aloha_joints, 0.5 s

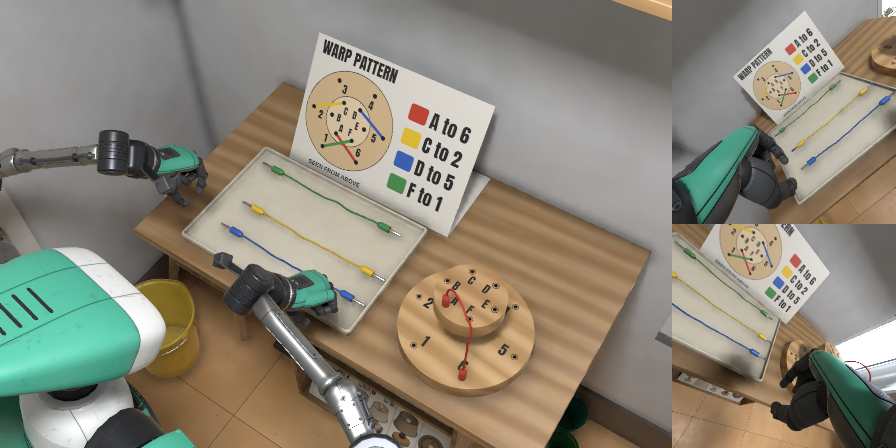R joints 109 42 -79 127 -117 101 -103, 467 -81 155, 1 -13 -99, 100 2 1, 12, tips 15 28 125, 15 66 126, 6 43 75, -10 40 67, -21 40 59. L joints 127 78 -85 131 81 -86 57, 460 245 215, 0 -4 -100, -100 -7 0, 12, tips 15 -28 124, 15 -65 126, 6 -44 74, -10 -40 66, -21 -39 60. Torso joints 158. Base. Camera 60 -647 1356, 38 45 -80, 72 -69 -5
[2.208, 1.364, -1.483, 2.282, 1.420, -1.500, 1.003, 0.12, 0.015, -0.028, 0.124, 0.015, -0.065, 0.126, 0.006, -0.044, 0.074, -0.010, -0.040, 0.066, -0.021, -0.039, 0.060, 1.900, 0.727, -1.382, 2.222, -2.043, 1.754, -1.805, 0.12, 0.015, 0.028, 0.125, 0.015, 0.066, 0.126, 0.006, 0.043, 0.075, -0.010, 0.040, 0.067, -0.021, 0.040, 0.059, 0.158, 0.000, 0.000, 0.000]

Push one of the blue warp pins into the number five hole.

[2.205, 1.422, -1.475, 2.313, 1.407, -1.527, 0.971, 0.12, 0.015, -0.028, 0.124, 0.015, -0.066, 0.125, 0.006, -0.043, 0.074, -0.010, -0.040, 0.066, -0.021, -0.039, 0.060, 1.912, 0.653, -1.402, 2.184, -2.044, 1.786, -1.807, 0.12, 0.015, 0.028, 0.125, 0.015, 0.066, 0.126, 0.006, 0.043, 0.075, -0.010, 0.040, 0.066, -0.021, 0.040, 0.059, 0.158, 0.000, 0.000, 0.000]
